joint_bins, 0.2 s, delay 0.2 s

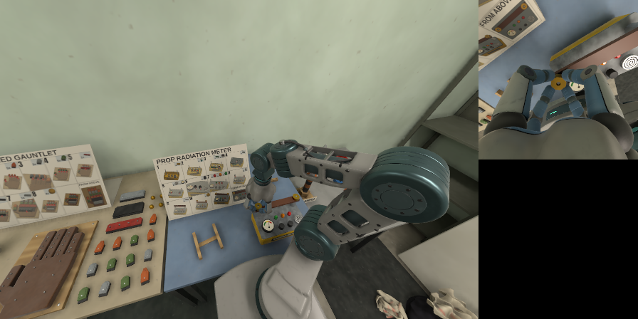R joints 55 -86 -18 138 0 60 -165, 343 -24 146, 0 0 -100, -96 -27 0, 26, tips 0 -22 158, 23 0 158, 0 23 157, -23 0 157. Torso joints 592. Base. Camera 21 142 726, 71 -19 -68, -25 -97 0

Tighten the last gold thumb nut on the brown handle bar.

128 128 128 128 128 128 130 16 128 128 128 128 128 128 128 128 128 128 128 128 128 128 128 128
